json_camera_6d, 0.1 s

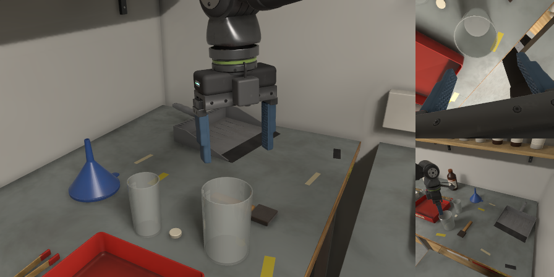R 45 13 562, 6 93 36, 93 -18 31, 93. Camera 457, -1 -91 -42
{"arm": {"position": [0.045, 0.013, 0.562], "rotation": [-0.351, -0.316, 0.882, 0.934, -0.180, 0.307], "gripper": 0.093}}

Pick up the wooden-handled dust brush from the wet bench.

{"arm": {"position": [0.046, 0.004, 0.592], "rotation": [-0.409, -0.244, 0.879, 0.906, -0.225, 0.359], "gripper": 0.089}}
